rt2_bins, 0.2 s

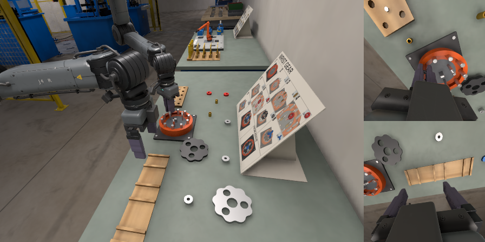R 270 -255 157, 0 0 -100, 0 -100 0, 94. L 255 51 64, 0 0 -100, 80 -60 0, 11. Base. Camera 465 -614 506, -19 78 -59, 98 18 -7

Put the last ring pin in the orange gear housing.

0 128 128 128 128 128 128 0 128 128 123 128 128 128 255 128 128 128
